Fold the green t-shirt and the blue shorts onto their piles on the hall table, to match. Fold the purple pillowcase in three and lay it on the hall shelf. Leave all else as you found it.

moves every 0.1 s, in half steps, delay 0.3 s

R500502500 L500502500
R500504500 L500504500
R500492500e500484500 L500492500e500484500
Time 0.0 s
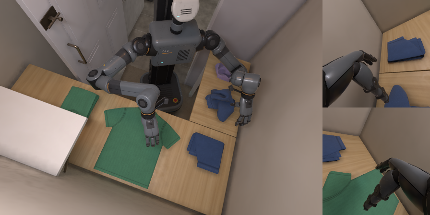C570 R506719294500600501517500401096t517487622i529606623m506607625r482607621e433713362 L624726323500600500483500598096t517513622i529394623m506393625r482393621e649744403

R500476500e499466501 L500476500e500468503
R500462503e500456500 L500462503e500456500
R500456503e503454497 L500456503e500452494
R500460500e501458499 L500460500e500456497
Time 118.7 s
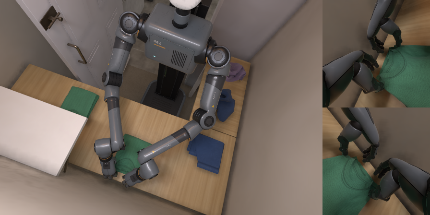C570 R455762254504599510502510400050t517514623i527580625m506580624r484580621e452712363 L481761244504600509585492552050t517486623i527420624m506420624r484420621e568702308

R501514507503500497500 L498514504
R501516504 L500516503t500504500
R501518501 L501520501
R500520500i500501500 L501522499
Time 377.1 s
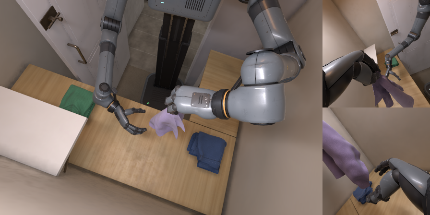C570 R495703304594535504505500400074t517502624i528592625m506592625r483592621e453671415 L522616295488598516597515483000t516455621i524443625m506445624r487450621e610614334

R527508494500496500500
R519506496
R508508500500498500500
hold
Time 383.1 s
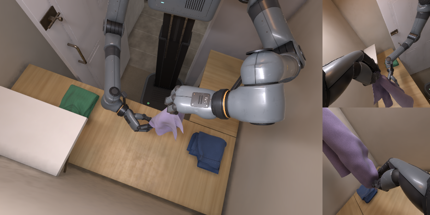C570 R506702302593536511511500401000t516541624i524552625m506552625r487547621e457671410 L522616295488598516597515483000t516455621i524443625m506445624r487450621e610614334

hold
hold
hold
hold
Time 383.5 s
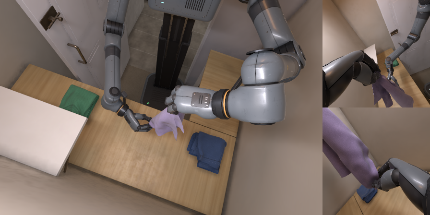C570 R506702302593536511511500401000t516541624i524552625m506552625r487547621e457671409 L522616295488598516597515483000t516455621i524443625m506445624r487450621e610614334

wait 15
R497502500500502503500 L501510499
R493494501498502504500 L501512499500498500500
R486486505498502507500 L504514499501496499500
R481478507498504510500 L507516499501496499500
R476470506497504511500 L510520496503496500500
R470462506497504514500 L513522493503494500500
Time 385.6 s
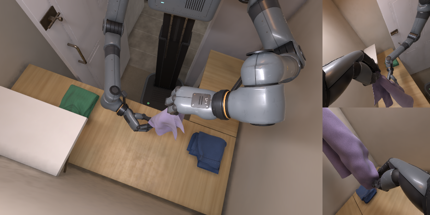C570 R504701303592538509510500401000t516541624i524552625m506553625r487547621e455671411 L522617295488598516598515484000t516455621i524443625m506445624r487450621e610615334

R470454506497506517500 L513526490504492499500
R470450506497506517500 L514528492504492499500
R472450505495506515500 L517530492504492499500
R476448504494506517500 L519532491506490500500
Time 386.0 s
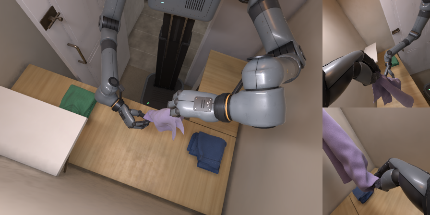C570 R499693304589546506507499400000t516542624i524553625m506552625r487547621e451670415 L524620294487598517598515487000t516455621i524443625m506445624r487450621e612616335

R482448501497506517500 L517534489506488500500
R486448497497506517500 L519534488506490500500
R492448497495504515500 L522536488506490500500
R496448496495504515500 L522536488506488500500
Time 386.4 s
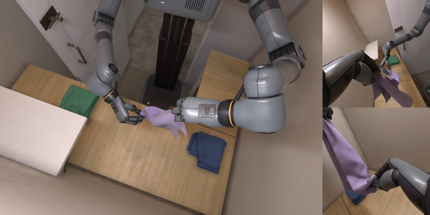C570 R493681304582557500503496400000t516542624i524553625m506552625r487547621e445667418 L528625292487597520599515495000t516455621i524443625m506445624r487450621e615618336

R499442496494504517500 L520538489506488500500
R499434496492504518500 L522538488506488500500
R497430497492504518500 L520536489506488500500
R497426497491506520500t505527488 L520536489506488500500
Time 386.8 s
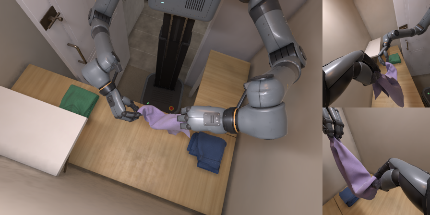C570 R490666303573568494499493400000t516543624i524553625m506553625r487547621e440664415 L532631289484596523599515505000t516455621i524443625m506445624r487450621e619622339

R497424494491506520500e490480460 L520536489504490502500
R499422493491506520500 L521536491504490502500
R499424493491506520500 L520532489506490500500
R497426494491506520500 L520532489506490500500
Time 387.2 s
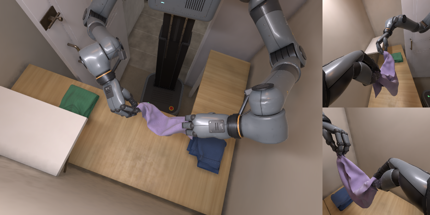C570 R489651302563577488497487401000t515543623i524553625m506553626r487547621e437661410 L536637287482595526598515514000t516455621i524443625m506445624r487450621e621624341

R496428496490506518500 L516532491504490502500
R497432494491506517500 L514530492504492502500
R499440496492506515500 L514526492504492502500
R500448497493506513500 L513524493504492502500
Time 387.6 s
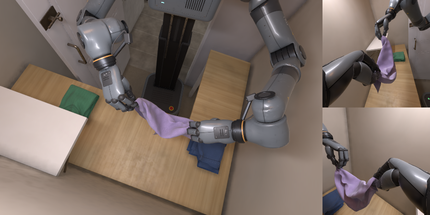C570 R488632301550584479495479402000t515544623i524553625m506553626r487547621e434654399 L541643284479594528596515522000t516455621i524443625m506445624r487450621e624626344

R501456499494504511500 L511520495503494500500e510498505
R501466499495504510500 L509518495
R499480499496502507500 L506514497500498500500
R497490500496502504500 L503512500501498501500
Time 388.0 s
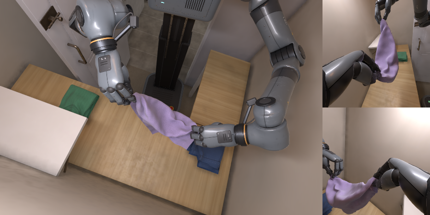C570 R487617299539588472493472404000t515544623i524553625m506553626r487547621e432646390 L544647283476592530595515528000t516455621i524443625m506445624r487450621e626628346

R497498503
R499504501500500500500
R500508500
hold
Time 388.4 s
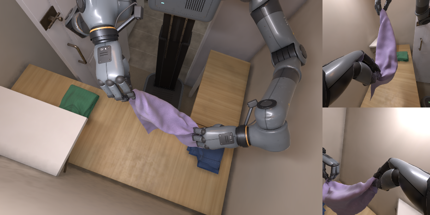C570 R487610299533589468493469405000t515544623i524553625m506552626r487547621e431642386 L545649282475592530594515531000t516455621i524443625m506445624r487450621e627628346

hold
L500508500
hold
hold
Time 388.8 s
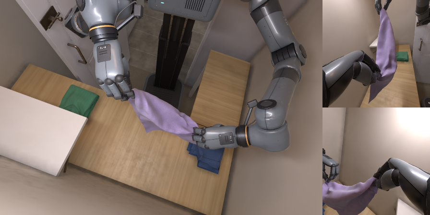C570 R487610299533589468493469405000t515544623i524553625m506552626r487547621e431641386 L545649282475592530594515531000t516455621i524443625m506445624r487450621e627628346

hold
hold
hold
hold
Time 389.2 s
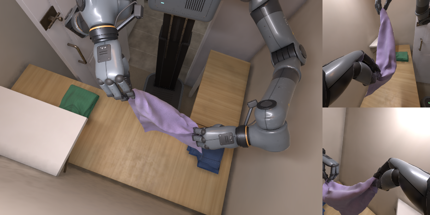C570 R487610299533589468493469405000t515544623i524553625m506552626r487547621e431641386 L545649282475592531594515531000t516455621i524443625m506445624r487450621e627628346

hold
hold
hold
hold
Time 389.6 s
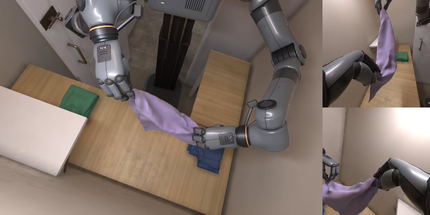C570 R487610299533589468493469405000t515544623i524553625m506552626r487547621e431641386 L545649282475592531594515531000t516455621i524443625m506445624r487450621e627628346

hold
hold
hold
hold
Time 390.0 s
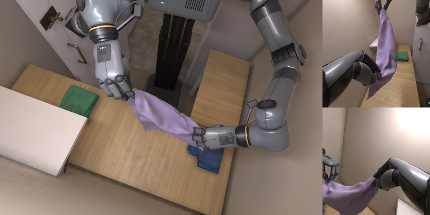C570 R487610299533589468493469405000t515544623i524553625m506552626r487547621e431641386 L545649282475592530594515531000t516455621i524443625m506445624r487450621e627628346

hold
hold
hold
hold
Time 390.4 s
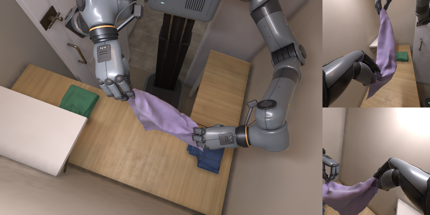C570 R487610299533589468493469405000t515544623i524553625m506552626r487547621e431641386 L545649282475592531594515531000t516455621i524443625m506445624r487450621e627628346

hold
Lt504482492i499516494
L500506500t503491496i499510496m500503498r500497500
L501504499t501508501i500498499m500494500r499492500
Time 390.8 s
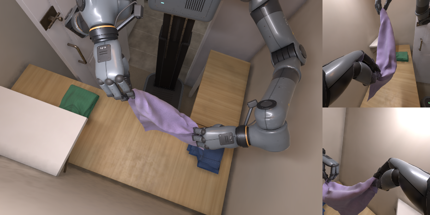C570 R487610299533589468493469405000t515544623i524553625m506552626r487547621e431641386 L545649282475592530594515531000t516455621i524443625m506445624r487450621e627628346

L503504500500498500500t501510503i500498500m500496501
L504504499t501517503i501492500m500491501r499489500
L504504499503498500500t500510502i500495501m500496501r500495500
L504506499t500509500i501492500m500493500r499492500
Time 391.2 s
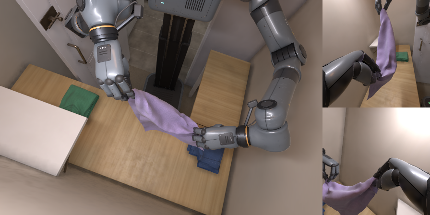C570 R487610299533589468493469405000t515544623i524553625m506552626r487547621e431641386 L545649282475592531594515531000t516456621i524443624m506444624r487446621e627628346

L504506499t500501500i500498500m500499500r500498500
L510506496504498502500t500505500i501494500m500494500r499493500
R500506500 L516508493507496502500t500502500i500498500m500498500r500498500
R503504500 L523510492510494502500t500507500i501494500m500493500r499493500
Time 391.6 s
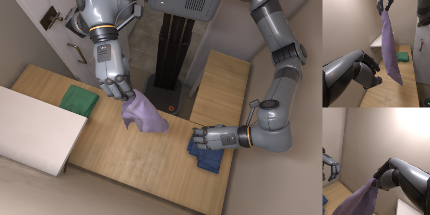C570 R487610299533589468493469405000t515544623i524553625m506552626r487547621e431641386 L546648281475592531593515532018t517471624i525436625m506436625r486437621e627627346

R504504499 L529512490511492503500t500502500i500499500m500498500r500498500
R504504499499502501500 L530512488513490502500t500507500i501494500m500494500r499494500
R504502499 L529512490514490503500t500502500i500498500m500499500r500499500
R504502499500500503500 L521512491515488505500t500507500i501494500m500494500r499494500
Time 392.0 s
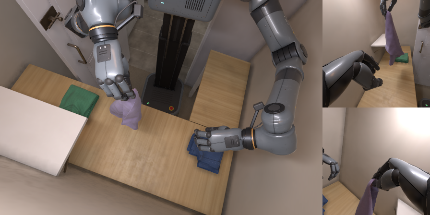C570 R487610299533589468493469405000t515544623i524553625m506552626r487547621e432641386 L549648280473590535592514535027t517475624i526431625m506431625r485431621e627627346

R504502499498500504500 L514514495515488505500t500510500i501490500m500489500r499490500
R504502499 L506514497514490503500t500515500i501485500m500485500r499486500
R506500497499500501500 L500516500515488505500t500515500i501485500m500485500r499485500
R506500497499502501500 L497520503517486506500
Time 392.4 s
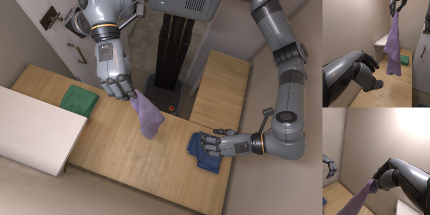C570 R488608298531589467493468406000t515544623i524553625m506552626r487547621e432640384 L556649278466584543588512546041t517482624i526425625m506425625r485425621e628628347

R504500499497502503500 L497526503517486509500
R504500499 L496528501518486510500
R506498497497500503500 L494530503521484511500
R506500497 L493534504521482511500
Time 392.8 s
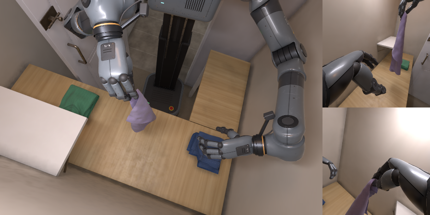C570 R489607298530589466492466406000t515544623i524553625m506552626r487547621e432639382 L556651278458577549583510555073t516498624i528408625m506408625r483408621e629630349

R506500497497502503500 L493536504519482512500
R506500497 L493534504518484513500
R507500499500500503500 L496536504518484513500
R507500499500500503500 L493536504517482512500e508516520
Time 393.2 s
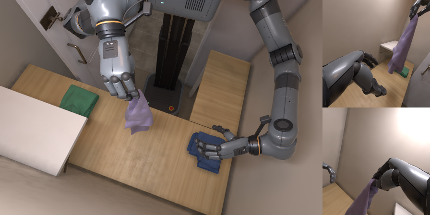C570 R490605297528589464493465407000t515544623i524553625m506552626r487547621e433638381 L554656278448566554576507565075t516499624i528408625m506408625r483408621e629633351

R506500497497500503500 L490534507515484513500
R504502499 L491532505514486512500
R503504500499502501500 L491530505512486510500
R501504499 L493526504508488509500
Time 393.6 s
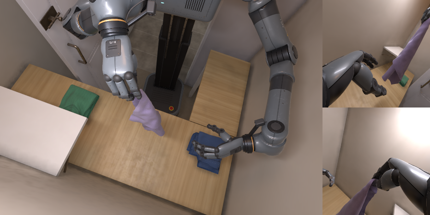C570 R491604296526589463493464407000t515544623i524553625m506552626r487547621e433636379 L552661279435553554566504575075t516499624i528408625m506408625r483408621e630638355

L496522504507492507500
R503506500 L497518503505494506500
L497514500504496504500
R500506500499500501500
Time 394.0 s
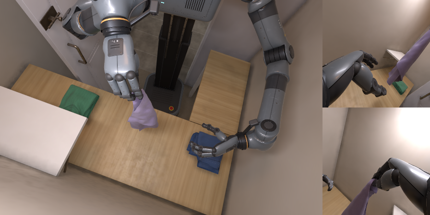C570 R492602296525589462493463408000t515544623i524553625m506552626r487547621e434635378 L550666280425542551557502582075t516499624i528408625m506408625r483408621e631643359

hold
hold
hold
hold
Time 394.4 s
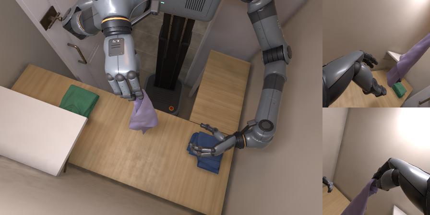C570 R492602296524589462493462408000t515544623i524553625m506552626r487547621e434635378 L550667280423538551555501583075t516499624i528408625m506408625r483408621e630644360

hold
hold
hold
hold
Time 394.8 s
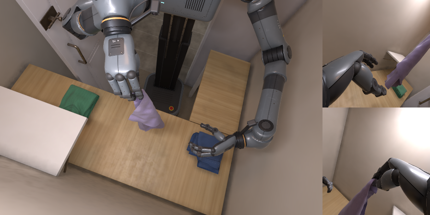C570 R492602296524589461493462408000t515544623i524553625m506552626r487547621e434635378 L550667280423538550555501583075t516499624i528408625m506408625r483408621e630644360

hold
hold
hold
hold
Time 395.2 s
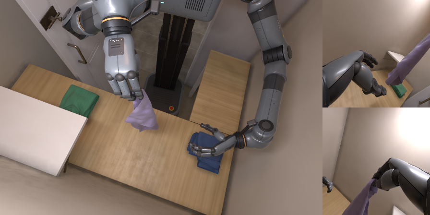C570 R492602296524589461493462408000t515544623i524553625m506552626r487547621e434635378 L550667280423538550555501583075t516499624i528408625m506408625r483408621e630644360

hold
hold
hold
hold
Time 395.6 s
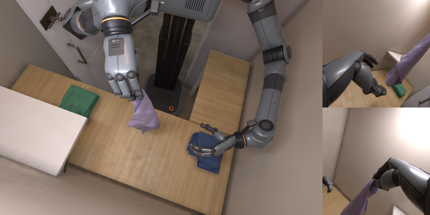C570 R492602296524589461493462408000t515544623i524553625m506552626r487547621e434635378 L550667280423538550555501583075t516499624i528408625m506408625r483408621e630644360

hold
hold
hold
hold
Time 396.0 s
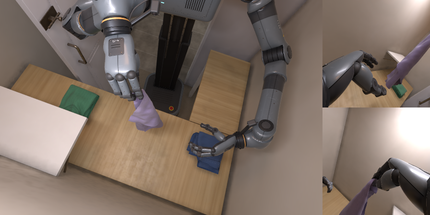C570 R492602296524589461493462408000t515544623i524553625m506552626r487547621e434635378 L550667280423538550555501583075t516499624i528408625m506408625r483408621e630644360

hold
hold
hold
hold
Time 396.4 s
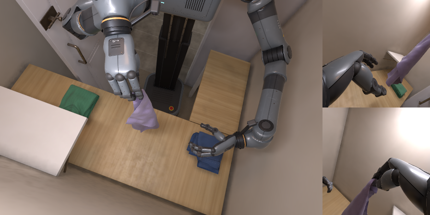C570 R492602296524589461493462408000t515544623i524553625m506552626r487547621e434635378 L550667280423538550555501583075t516499624i528408625m506408625r483408621e630644360

hold
hold
hold
hold
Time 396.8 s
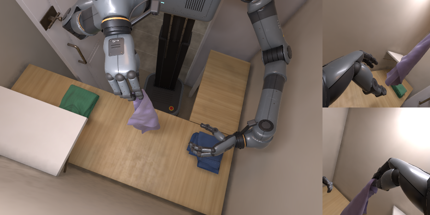C570 R492602296524589461493462408000t515544623i524553625m506552626r487547621e434635378 L550667280423538550555501583075t516499624i528408625m506408625r483408621e630644360

hold
hold
hold
hold
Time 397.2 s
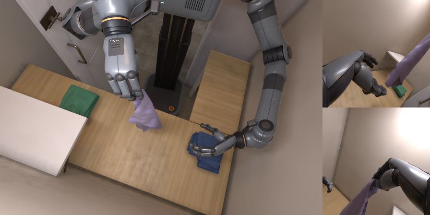C570 R492602296524589461493462408000t515544623i524553625m506552626r487547621e434635378 L550667280423538550555501583075t516499624i528408625m506408625r483408621e630644360

hold
hold
hold
hold
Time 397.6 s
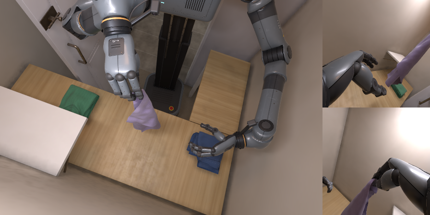C570 R492602296524589461493462408000t515544623i524553625m506552626r487547621e434635378 L550667280423538550555501583075t516499624i528408625m506408625r483408621e630644360

hold
hold
hold
hold
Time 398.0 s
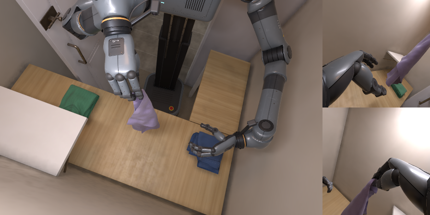C570 R492602296524589461493462408000t515544623i524553625m506552626r487547621e434635378 L550667280423538550555501583075t516499624i528408625m506408625r483408621e630644360

hold
hold
hold
hold
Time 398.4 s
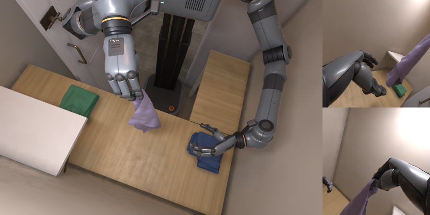C570 R492602296524589461493462408000t515544623i524553625m506552626r487547621e434635378 L550667280423538550555501583075t516499624i528408625m506408625r483408621e630644360

hold
hold
hold
hold
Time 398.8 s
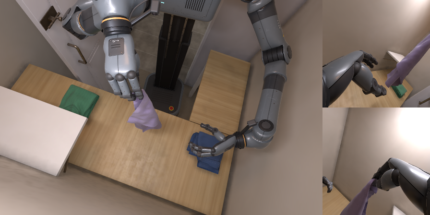C570 R492602296524589461493462408000t515544623i524553625m506552626r487547621e434635378 L550667280423538550555501583075t516499624i528408625m506408625r483408621e630644360

hold
hold
hold
hold
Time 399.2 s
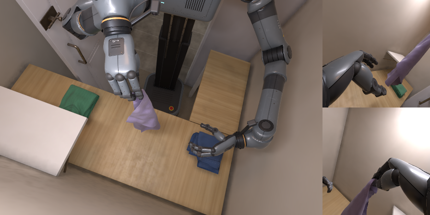C570 R492602296524589461493462408000t515544623i524553625m506552626r487547621e434635378 L550667280423538550555501583075t516499624i528408625m506408625r483408621e630644360

hold
hold
hold
hold
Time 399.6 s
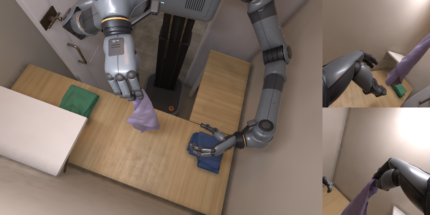C570 R492602296524589461493462408000t515544623i524553625m506552626r487547621e434635378 L550667280423538550555501583075t516499624i528408625m506408625r483408621e630644360

hold
hold
hold
hold
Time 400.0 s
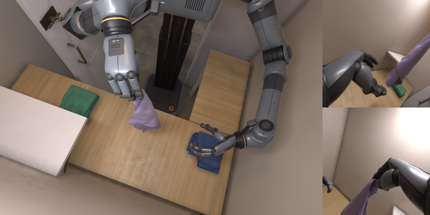C570 R492602296524589461493462408000t515544623i524553625m506552626r487547621e434635378 L550667280423538550555501583075t516499624i528408625m506408625r483408621e630644360

hold
hold
hold
hold
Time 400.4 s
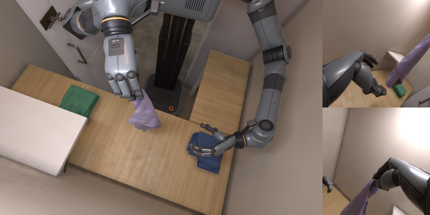C570 R492602296524589461493462408000t515544623i524553625m506552626r487547621e434635378 L550667280423538550555501583075t516499624i528408625m506408625r483408621e630644360

hold
hold
hold
hold
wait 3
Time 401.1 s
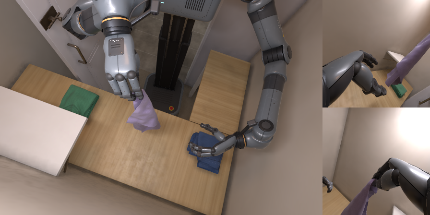C570 R492602296524589461493462408000t515544623i524553625m506552626r487547621e434635378 L550667280423538550555501583075t516499624i528408625m506408625r483408621e630644360

hold
hold
hold
hold
hold
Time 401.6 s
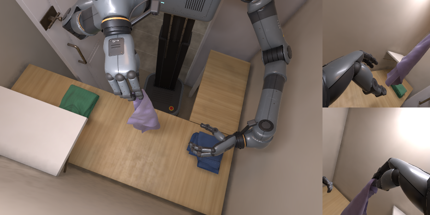C570 R492602296524589461493462408000t515544623i524553625m506552626r487547621e434635378 L550667280423538550555501583075t516499624i528408625m506408625r483408621e630644360

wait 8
R501508501500498500500
R503508503500494500500 L497504500500502500500
R501508504500492500500 L496502498499504499500r500501500
R500506506500490500500 L496500498499506499500t500499500i500501500m500501500
R501506507500486500500 L494498500499506499500t501500500i500501500m500500499
R504508507500484503500 L492496500499508499500t500496500i500503500m500501499
R504508507500482503500 L492494500499508499500t500499500i500501500m500501500r500501500
